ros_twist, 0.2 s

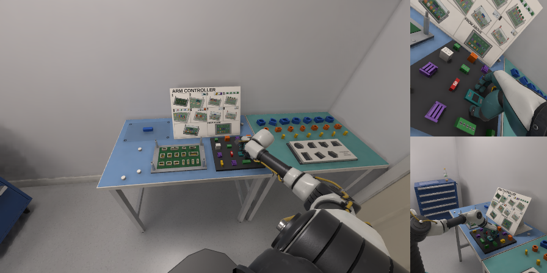R 429 -589 34, 0 0 -100, 87 -50 0, 41, tips 15 19 124, 23 75 126, 6 75 125, -10 40 66, -22 39 59. Base. Head -36 40. Camera 86 -56 687, 59 -45 -68, -59 -81 3

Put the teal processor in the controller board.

twist: {linear: {x: 0.001, y: 0.002, z: -0.004}, angular: {x: 0.00, y: 0.00, z: 0.00}}
gripper: {position: 0.041}
thumb: {thumb_x: 0.000, thumb_y: 0.000, thumb_z: 0.000}
index: {index_x: 0.000, index_y: 0.000, index_z: 0.000}
middle: {middle_x: 0.000, middle_y: 0.000, middle_z: 0.000}
ring: {ring_x: 0.000, ring_y: 0.000, ring_z: 0.000}
little: {little_x: 0.000, little_y: 0.000, little_z: 0.000}
cmd_vel: {linear: {x: 0.000, y: 0.000}, angular: {z: 0.00}}
head: {pan: 0.00, tilt: 0.00}
